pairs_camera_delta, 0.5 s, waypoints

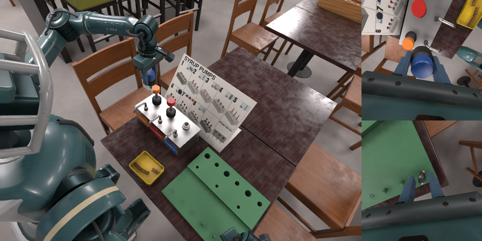R 169 454 678, -8 57 82, 50 73 -46, 29. L -122 -169 770, -7 57 82, -59 64 -50, 44. Base. Camera 850, 7 -57 -82

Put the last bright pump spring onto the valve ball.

R: position x=+0 y=-2 z=-1 rotation rx=+0.1 ry=-0.1 rz=-0.5 grip=-20 | L: position x=+0 y=+0 z=+0 grip=-10 | base forward=+0 left=+0 turn_left=+0.0
